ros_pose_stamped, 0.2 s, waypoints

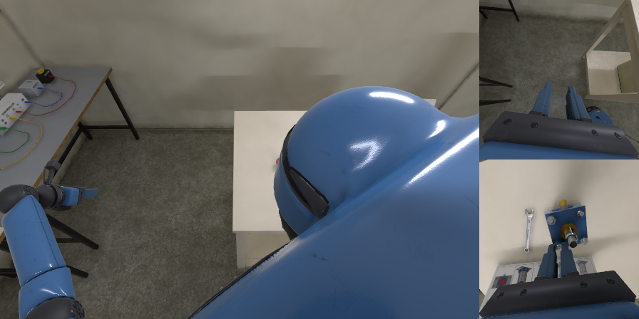R 41 -840 168, 0 0 -100, 76 64 0, 12. L 723 8 207, 31 -48 -82, -84 -54 0, 30. Base. Head -48 52. Camera 81 -57 876, 41 -46 -79, -74 -67 0
right_pose: {position: {x: 0.0407, y: -0.8400, z: 0.1679}, orientation: {x: 0.422, y: 0.907, z: -0.002, w: 0.000}}
right_gripper: {position: 0.0121}
left_pose: {position: {x: 0.7226, y: 0.0085, z: 0.2072}, orientation: {x: 0.838, y: -0.456, z: 0.262, w: 0.144}}
left_gripper: {position: 0.0304}
base: {forward: 0.0000, left: 0.0000, turn_left: 0.000}
head: {pan: -0.839, tilt: 0.908}

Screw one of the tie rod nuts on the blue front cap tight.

right_pose: {position: {x: 0.0366, y: -0.8400, z: 0.1675}, orientation: {x: 0.635, y: 0.772, z: -0.002, w: -0.001}}
right_gripper: {position: 0.0000}
left_pose: {position: {x: 0.7224, y: 0.0091, z: 0.2073}, orientation: {x: 0.838, y: -0.456, z: 0.263, w: 0.144}}
base: {forward: 0.0001, left: 0.0002, turn_left: 0.000}
head: {pan: -0.837, tilt: 0.908}
